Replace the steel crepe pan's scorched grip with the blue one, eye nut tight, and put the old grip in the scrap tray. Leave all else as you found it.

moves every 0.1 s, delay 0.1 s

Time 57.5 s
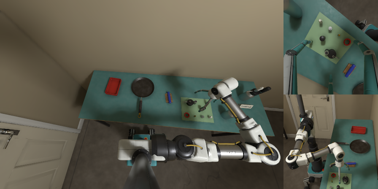C566 R628717330500600500400500501175t500404700i583548700m417548700e642651240

R499498499
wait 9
B499502500
B497508500
B493517500
B489527500
B486536500
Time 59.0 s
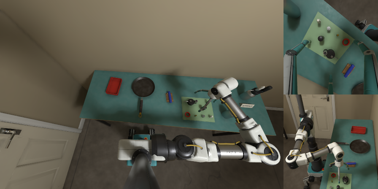C566 R626718330499600500400499501175t500404700i583548700m417548700e640651240

B483543500
R495497499 B481549500
B478555500
B476559500
B475563500
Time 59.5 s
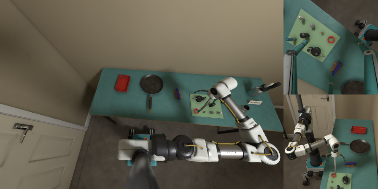C566 R626717330500600500400500501175t500404700i583548700m417548700e643651241

B474566499
B473568499
B473567500
B473566500
B474564500
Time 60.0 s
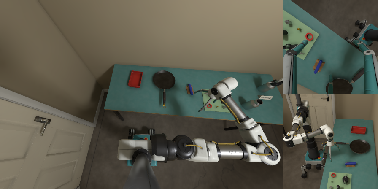C566 R627717330500600500400500501175t500404700i583548700m417548700e642651240

B475561500
B478557500
B480551500
B482545500
B485537500
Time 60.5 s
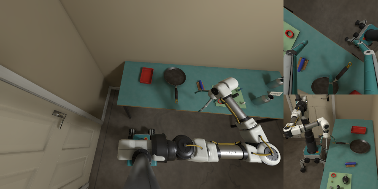C566 R629717330500600500400500501175t500404700i583548700m417548700e646651241

B489529500
B492520500
B495511500
hold
hold
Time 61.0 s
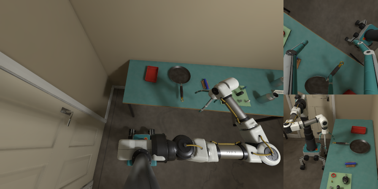C566 R631717330500600500400500501175t500404700i583548700m417548700e645651240

hold
hold
hold
hold
hold
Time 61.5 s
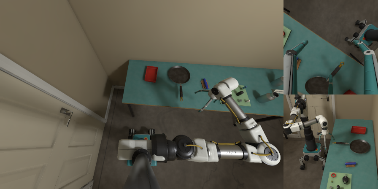C566 R628717330500600500400500501175t500404700i583548700m417548700e642651239

hold
hold
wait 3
Re499494498
hold
hold
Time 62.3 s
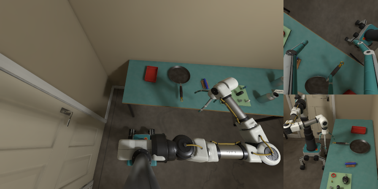C566 R628717330500600500400500501175t500404700i583548700m417548700e642651240

hold
hold
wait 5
Re495457498
Re494449500
Re493444500
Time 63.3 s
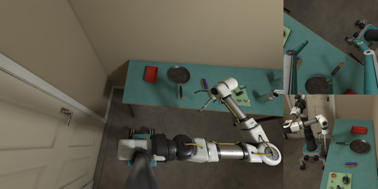C566 R628718331500600500400500501175t500404700i583548700m417548700e642649239

Re492444504
Re491444507
Re489445511
R492497504t500503500i497499500m503499500e490457510
R485500506500501500500t500509500i492496500m508496500e497486509
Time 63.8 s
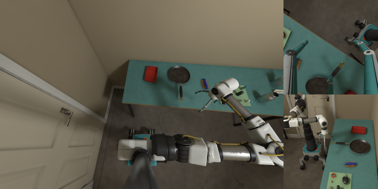C566 R629717330500600500400500502175t500404700i583548700m417548700e640632239

R476504508501503500500t500512500i490494500m510494500
R464513510505507499500t500511500i491494500m509494500
R458521510510509498500t500511500i491494500m509494500
R464523507518509496500t500511500i490495500m510495500
R476521505526508495500t500511500i490495500m510495500
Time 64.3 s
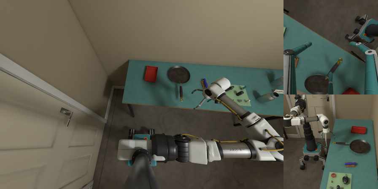C566 R620720333501600502400501506152t500418700i571541700m429541700e639631243

R486517502529507495500t500511500i490495500m510495500
R490513500525505497500t500511500i491494500m509494500
R494509500520503498500t500511500i491494500m509494500e491478483
R500506502517503498500t500511500i490494500m510494500e486466499
R499507500515502499500t500511500i490494500m510494500e482457512
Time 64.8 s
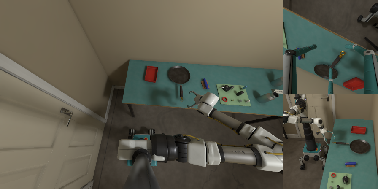C566 R613728338510592537402503519112t500438700i554531700m445531700e636620235

R496507498513502499500t500511500i490494500m510494500e492480504
R494508497513501499500t500512500i490494500m510494500e504511490
R495509498516502499500t500512500i490494500m510494500
R496510497521503499500t500512500i489494500m511494500
R493513496525503500500t500512500i489494500m511494500
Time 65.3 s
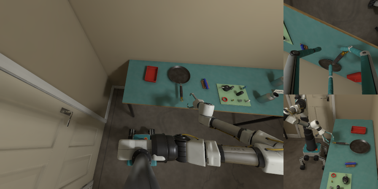C566 R613731339514582555403501523075t500457700i539522700m461522700e635616234

R491514495527503500500t500512500i489494500m511494500
R490516493528502501500t500511500i489494500m511494500
R490517493528501501500t500510498i488493497m512493497
R490518492529500502500t500502500i499499500m501499500
R483522490533499504500t500500501i500500501m501500500
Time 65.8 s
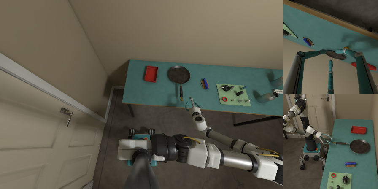C566 R610736340517555581404491527037t500475699i521512699m479512699e639637226

R472526486538498506500t500499501i502501501m498501501
R465530487538497511500
R468533492533496516500
R476530498524497519500
R484523503514499520500
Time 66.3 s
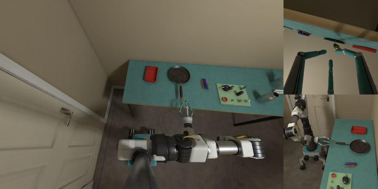C566 R600745336512510599406469515036t500476700i521512699m479512699e642665248

R490513503506500515500
R495505502
R498501500500501503500
hold
hold
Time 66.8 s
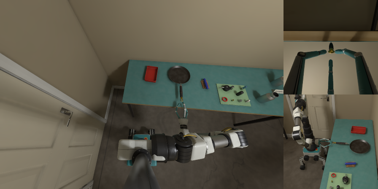C566 R596750337510500600414450508036t500476700i521512699m479512699e639677257

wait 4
R498498499
R498497499
hold
hold
hold
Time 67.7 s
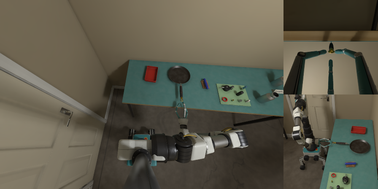C566 R596750337510500599414450509036t500476700i521512699m479512699e639677257

R498499507
R498499517
R499498528
R501498533
R502498530
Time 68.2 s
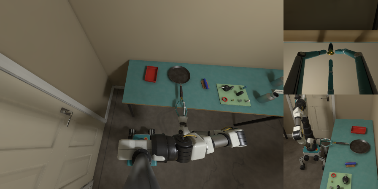C566 R596750342510500599414450509036t500476700i521512699m479512699e639678258

R501499522
R500499512
hold
hold
hold
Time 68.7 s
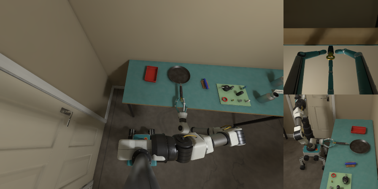C566 R597750351510500599414450509036t500476700i521512699m479512699e638678260

R499499500500500499500t500503500i498499500m502499500
Rt500506500i496498500m504498500
R499499500500500498500
Rt500506500i496498500m504498500
Rt500506500i496498500m504498500
R498498500500500499500t500506500i496498500m504498500
R498498500500500498500t500506500i496498500m504498500
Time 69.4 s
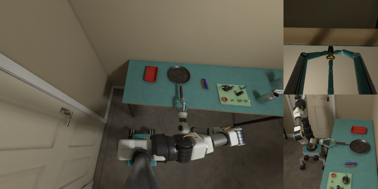C566 R597750351510500599413451509022t500485700i516509699m484509699e638678260

R498498499t500500499i496498500m504498500
R498498495500500498500i496498500m504498500
R497499491i501500500m504498500
R497499486500500498500m504497500
R497499483500500498500t500503499i495497498m504498498
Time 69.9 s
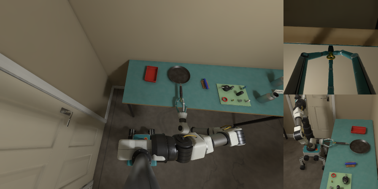C566 R596750350510500599412453509016t500485699i513508700m489507700e638678260

R498499481500500498500t500509497i487492495m511493495
R497498479500500498500t500511497
R497498478500500498500t500506498i493497498m504497498
R497499479500500498500t500505498i494499498m506495497
R497499481500500498500t500506498i491497497m508493496
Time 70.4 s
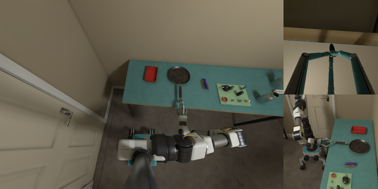C566 R596750344510500599411456510003t500490698i507502697m495504697e638678257

R497499485500500497500t500508497i489496496m510492495
R498499490500500493500t500507498i491497497m509492496
R498499495499500487500m508492496
R499498497498500479500i492498497
R499498498497500471500t500508497i490496495m511491494
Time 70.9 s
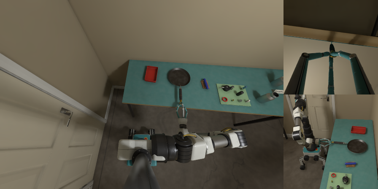C566 R595750338511500599408463510002t500490698i505503697m495504697e638678256

R499498498496500460500t500510496i488495495m513490493
R498498498495500451500t500512496i487493494m515489492e500499502
R498498498494500442500t500511496
R498498498494500435500i489492494
R499498499493499431500i490492495m516489492
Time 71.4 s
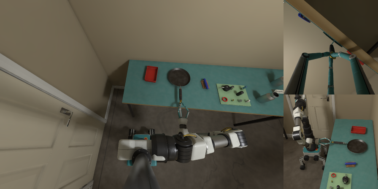C566 R595750338511500599403522510001t500491697i502504697m495503697e638678257

R499498499493499430500e500498501
R499498499493500430500i493492495m517490491
R499499499493500430500t499509497i496493497m516493492
R499500499493500430500t499511496i495492496m518493491
R499500499493500430500t499511496m520493491
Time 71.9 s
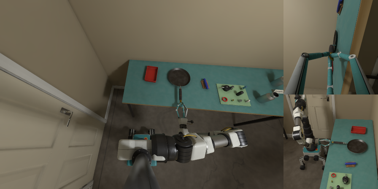C566 R595750338510500599459591504001t500490697i500503696m492501698e639678257

R499500500493500430500i495492497m520492491
R499500500492500429500t499511497
R499500500492500429500
R499500500492500429500t499512496i494491496
R499500500493500430500t499512496m516491492
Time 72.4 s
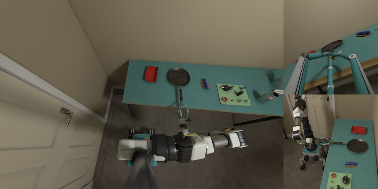C566 R595750338510500599558581494000t500489698i502503697m495502697e639678257

R499500500493500430500e500499503
R499500499493500430500t499512496i491492495m513489492
R500499499493500430500t499510497i494494497m511491493
R500499499493500429500t499507498i498496498m509493494
R500498499493500433500t499508498i499495499
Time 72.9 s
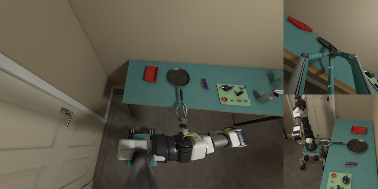C566 R595750338510500600597479490000t500489698i503502697m495503697e639678257

R499498499495501453500t499507498m512493494
R499498499498501475500t499507498
Rt499506498i496497498m516494493
R499498499500500498500t499507498i495498498m517494493
Rt499509497i492497496m519493491
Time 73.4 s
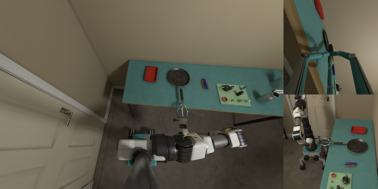C566 R595750338510500599566426493003t500490697i505500697m492501698e639678257

Rt499510497i491496496m522492490
Rt499511497i491495496
Rt499510497m520493491
R499498498t498510497
R498498496t498510497
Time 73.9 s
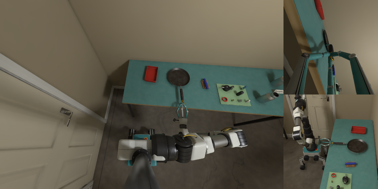C566 R595750338510500599567426493001t500491697i504501696m492502698e639678257

R498498494t498510497i491496497
R498498490t498509496i491496496m521493490
R498498488t498509497
R499499488t498509497i491496496
R499499490t498509497
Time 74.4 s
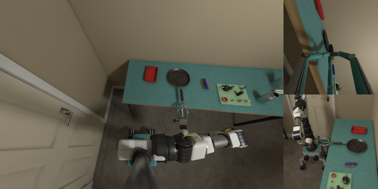C566 R595750335510500599567426493001t500491697i503502697m492503698e639678256

R499498493t498509497i491497496
Rt498509497m522493490
Rt498509497
Rt498509497
Rt498509497
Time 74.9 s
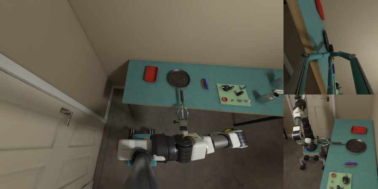C566 R595750333510500599567426493001t500491697i503502697m492503698e639678256

Rt498509497
Rt498509497
Rt499507498i493497497m518494492
Rt500503499i497499499m507498497
Rt500499500i501500500m499500500
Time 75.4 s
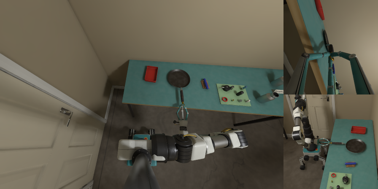C566 R595750333510500599567426493001t500491697i503502697m492503698e639678256

Rt500499500i501501500m499501500
Rt500498500i502501500m500501500
Rt500498500i503502500m500502500
Rt500495500i506504501m497505500
R499499499t500488501i513508501m491510500
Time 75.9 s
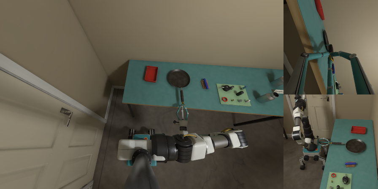C566 R595750333510500599566426493007t500488697i505503697m488503698e639678256

Rt500490502i513507502m489511501
Rt500493502i510505502m490510501
Rm494506501
Rt500499500m500499500
Rm503497500
